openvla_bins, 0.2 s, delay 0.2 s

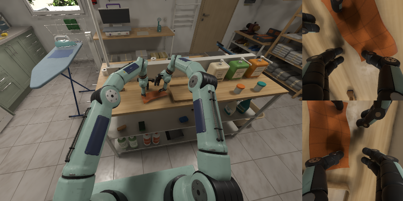R 67 -118 1019, -39 57 73, -32 -82 47, 52, tips 0 -37 176, 15 37 178, -15 37 178. L -50 -78 982, 5 55 83, -10 83 -54, 52, tips 0 37 176, 15 -37 178, -15 -38 178. Camera 1586, 0 -69 -72

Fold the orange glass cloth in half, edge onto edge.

133 126 130 128 128 128 95 128 127 128 128 128 128 128 128 128 128 128 128 128 128 128 97 128 129 128 128 128 128 128 128 128
